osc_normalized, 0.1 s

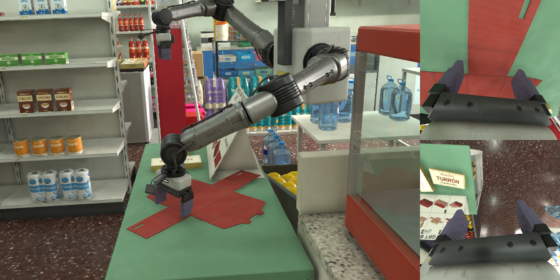R 506 -417 1242, 0 0 -100, 0 -100 0, 94. L 647 403 895, 6 -9 -99, 54 -83 11, 94. Base. Camera 816 1453 1412, -25 -92 -29, -96 27 -4

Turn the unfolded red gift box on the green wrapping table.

[0.000, 0.000, 0.000, 0.000, 0.000, 0.000, -1.00, 0.001, -0.004, -0.029, 0.013, 0.003, 0.001, -1.00, 0.000, 0.000, 0.000]
